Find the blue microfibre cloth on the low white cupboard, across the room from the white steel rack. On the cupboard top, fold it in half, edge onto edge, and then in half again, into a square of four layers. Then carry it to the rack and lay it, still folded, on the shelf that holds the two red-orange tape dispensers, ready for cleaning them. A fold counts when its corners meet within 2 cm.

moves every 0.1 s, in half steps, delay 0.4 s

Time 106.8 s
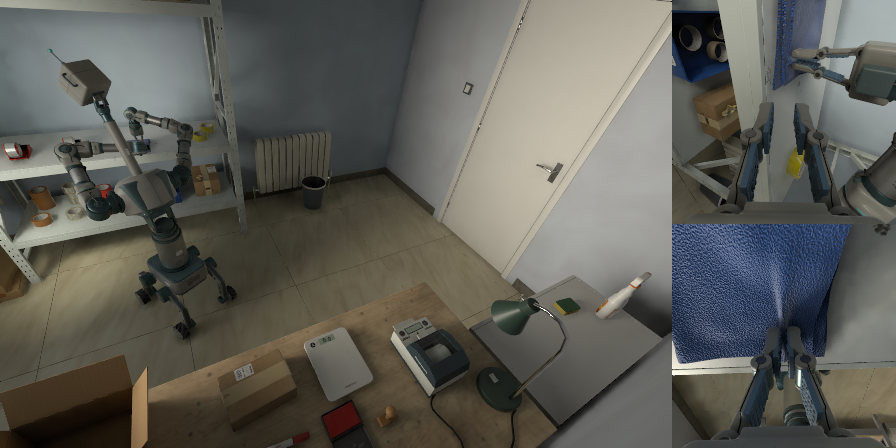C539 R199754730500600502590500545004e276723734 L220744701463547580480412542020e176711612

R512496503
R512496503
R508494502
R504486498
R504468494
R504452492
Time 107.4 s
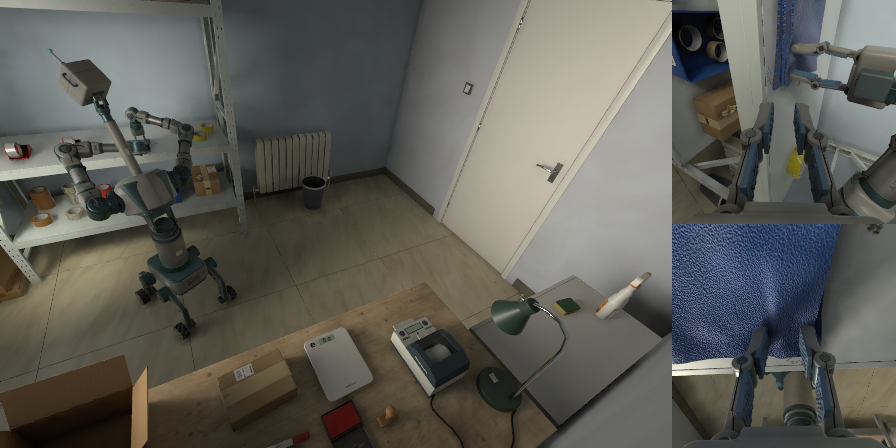C539 R201754731499600501590500544031e278723734 L220743701463547580480412542020e176711612

R504444492
R504448492
R502468494
R502488496500498500500
hold
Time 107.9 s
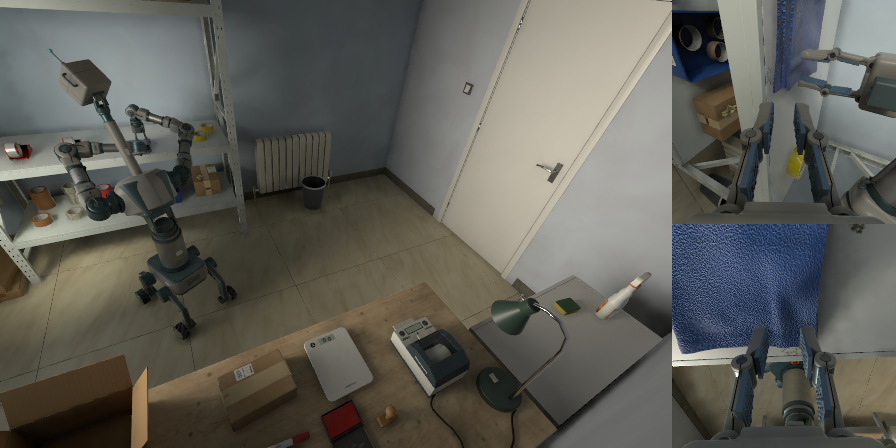C539 R202748731499600501590500544031e278722733 L220744701463547580480412542020e176711612

hold
R514480505508498504540e514494499 L497492488498506500540
R533464512516496507540e532490500 L493486476498512500540
R552456507521492511540e552492503 L490480465498516500540
R564460496521490513540 L488478459496520500540
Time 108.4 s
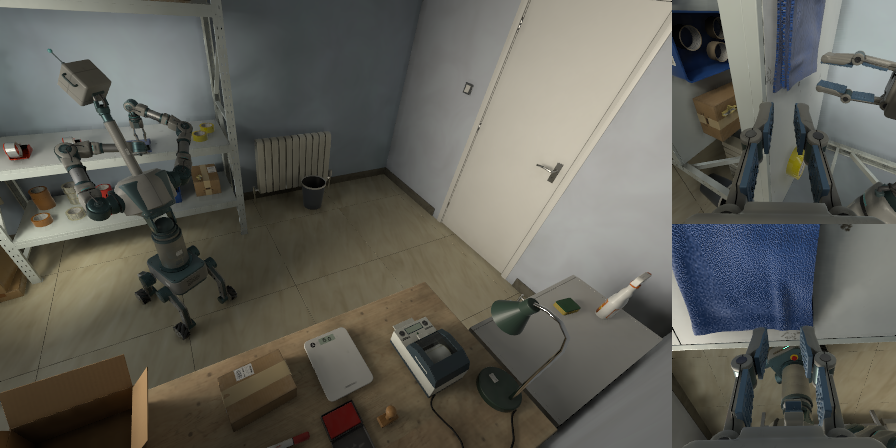C539 R203741730499600501590500544031e276719732 L220744701463547580480412542020e176711612

R571468484521488515530 L488478459496520498540
R575476474521486513500 L488480461496520498522
R574482470521486511500 L488480463496520498500
R572484470519488511500 L488480465496520498500
R567484472515488509500 L488482467496518500500
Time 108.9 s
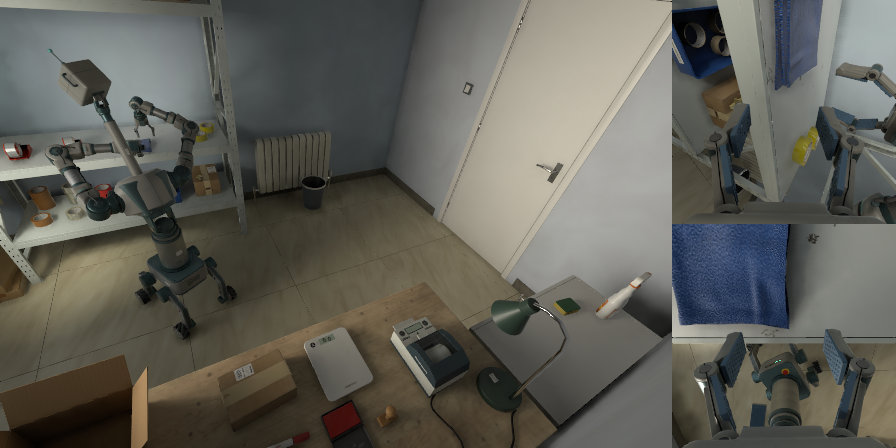C539 R213734732491598515587501549085e288717732 L218740695472549583485413546074e168712604

R561484474512490507500 L490484469496514500500
R551488477512492507500 L492486472498512498500
R543490479510492505500 L495488478498512498500
R525492487 L497490486
Le498500494
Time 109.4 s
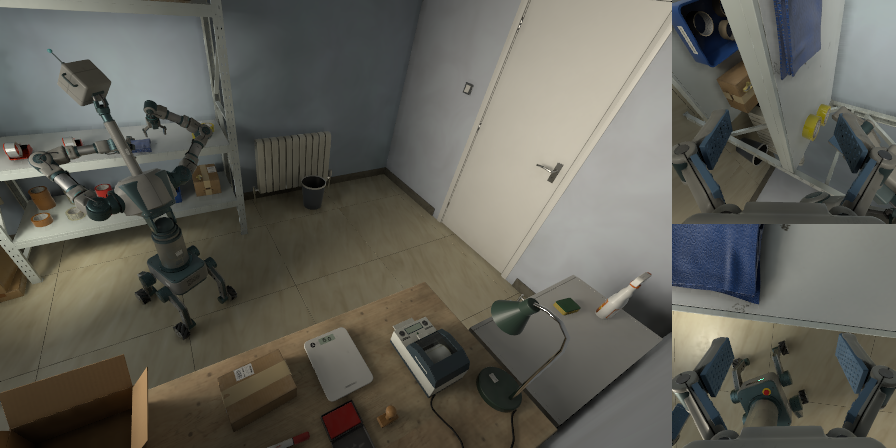C539 R232729725476592531580501560096e307722734 L214736685488552585494414551096e158716590

R500498498500500500500
hold
hold
hold
hold
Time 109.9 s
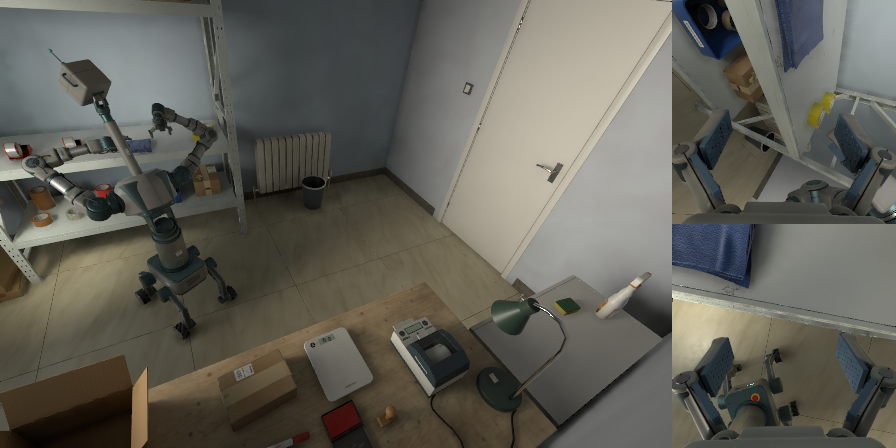C539 R241727722470588536576500565096e314725733 L213733681495553585497415553096e155717585

hold
hold
hold
hold
hold
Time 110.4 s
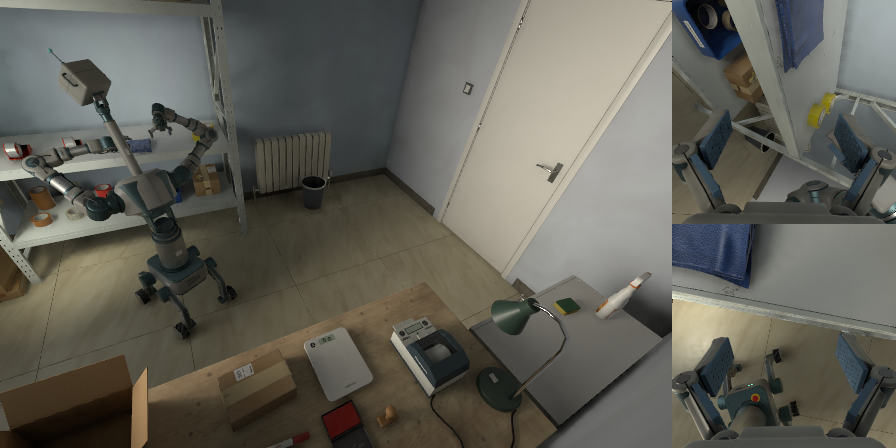C539 R241728722470588536576500565096e314726733 L213733681495553585497415553096e155717585

hold
hold
hold
hold
hold
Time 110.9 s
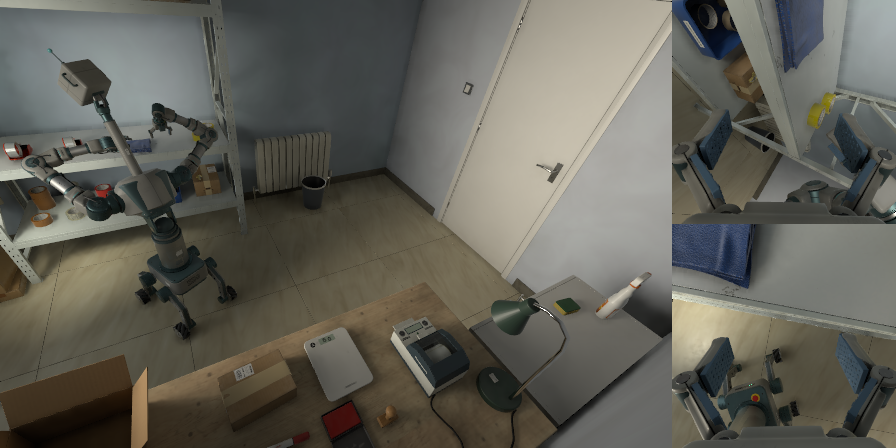C539 R241728722470588536576500565096e314725733 L213733681495553585497415553096e155717585

done
